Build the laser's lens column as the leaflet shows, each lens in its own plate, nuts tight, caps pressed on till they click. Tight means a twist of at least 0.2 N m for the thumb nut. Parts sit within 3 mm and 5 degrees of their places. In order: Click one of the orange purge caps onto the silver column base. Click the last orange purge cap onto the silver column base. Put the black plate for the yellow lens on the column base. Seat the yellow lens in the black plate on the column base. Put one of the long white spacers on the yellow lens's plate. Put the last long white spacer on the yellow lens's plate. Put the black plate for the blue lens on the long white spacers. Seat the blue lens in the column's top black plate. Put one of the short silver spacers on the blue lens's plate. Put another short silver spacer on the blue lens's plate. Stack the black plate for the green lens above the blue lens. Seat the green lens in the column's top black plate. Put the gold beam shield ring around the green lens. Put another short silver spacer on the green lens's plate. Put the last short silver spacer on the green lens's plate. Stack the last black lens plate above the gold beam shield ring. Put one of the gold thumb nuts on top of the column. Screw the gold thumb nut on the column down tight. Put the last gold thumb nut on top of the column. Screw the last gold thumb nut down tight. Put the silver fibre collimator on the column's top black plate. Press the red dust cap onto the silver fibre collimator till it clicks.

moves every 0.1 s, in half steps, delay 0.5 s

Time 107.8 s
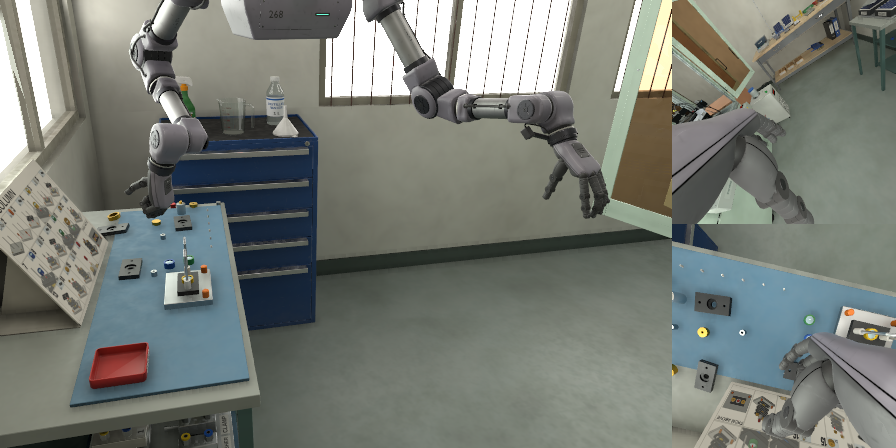C524 R375633571415551516552585503043t515507625i524585626m505543574r489540566l473538559e377543620 L635607531500600500450500587096t515512623i526395624m505394625r484394622l460398603e567564609

R474520530524472492500
R474520530524472492500
R472520531525470491500
R473520529525472491500
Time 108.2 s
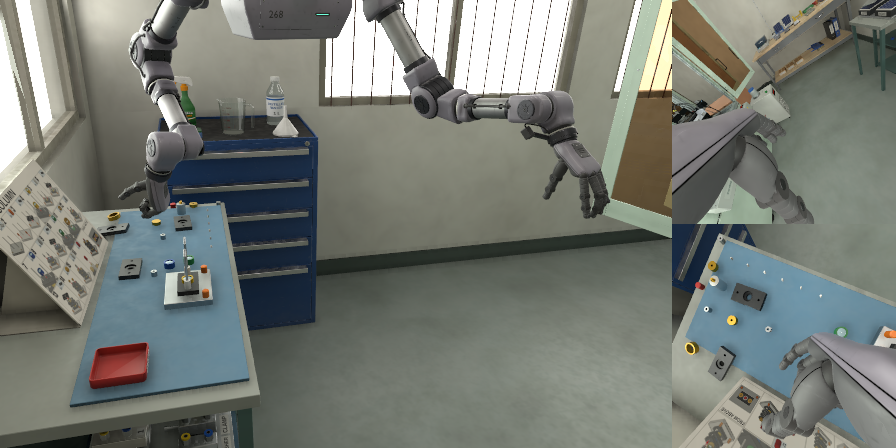C524 R368638578415552505551580533043t515507625i524585626m505543574r489540566l473538559e377542621 L635607531500600500450500587096t515512623i526395624m505394625r484394622l460398603e567564609

R474520530524472492500
R475520532524472492500
R475520535524472490500
R474520533525474487500
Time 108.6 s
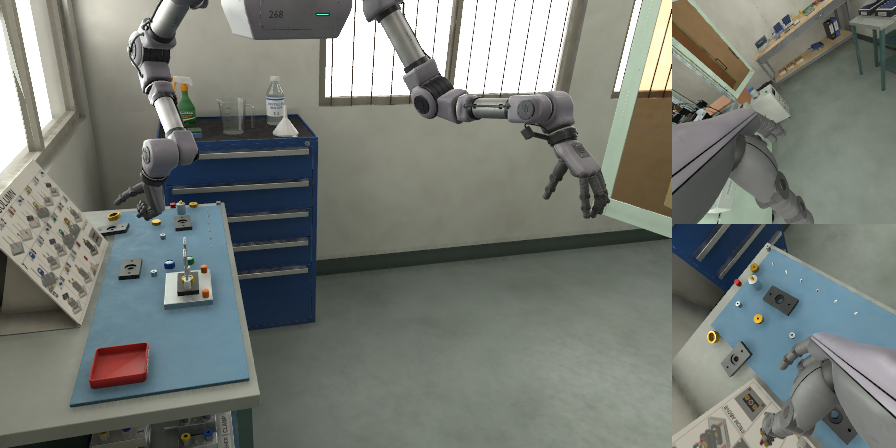C524 R363642583417556497546570554043t515507625i524585626m505543574r489540566l473538559e376541620 L635607531500600500450500587096t515512623i526395624m505394625r484394622l460398603e567564609

R472520534526474486500
R472520534526474486500
R475522535525476484500
R476520534525476484500
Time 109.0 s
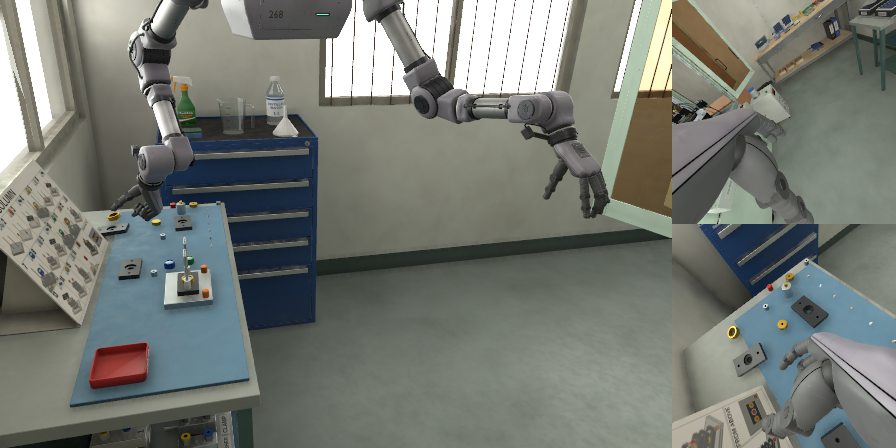C524 R358646590422562491537556574043t515507625i524585626m505543574r489540566l473538559e376542621 L635607531500600500450500587096t515512623i526395624m505394625r484394622l460398603e567564609

R475520535526474486500
R475520532525474487500
R475522535525476484500
R476520534524476485500
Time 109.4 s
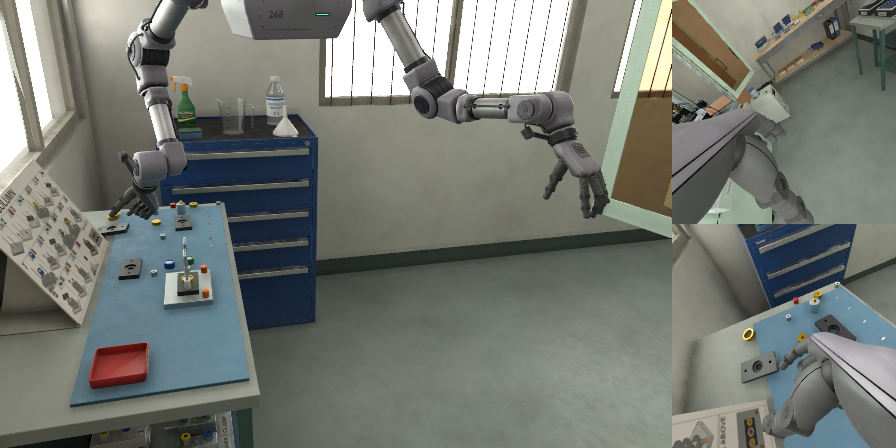C524 R352652598433574490525535591043t515507625i524585626m505543574r489540566l473538559e376542620 L635607531500600500450500587096t515512623i526395624m505394625r484394622l460398603e567564609

R475518532523476488500
R481516526520480490500
R490510514512490493500
hold
